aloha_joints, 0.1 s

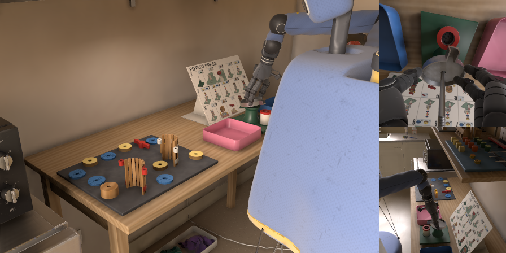R joints 140 70 -134 122 -74 6 39, 657 -477 132, 26 4 -97, -16 99 0, 84, tips 0 -59 177, 15 58 178, -15 37 177. Torso joints 560. Base. Camera -376 844 645, 70 -61 -37, -66 -75 0
[2.451, 1.215, -2.336, 2.121, -1.290, 0.103, 0.683, 0.55, 0.000, -0.059, 0.177, 0.015, 0.058, 0.178, -0.015, 0.037, 0.177, 0.560, 0.000, 0.000, 0.000]

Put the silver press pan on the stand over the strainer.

[2.433, 1.214, -2.338, 2.116, -1.272, 0.090, 0.681, 0.45, 0.000, -0.038, 0.176, 0.015, 0.032, 0.176, -0.015, 0.037, 0.177, 0.560, 0.000, 0.000, 0.000]
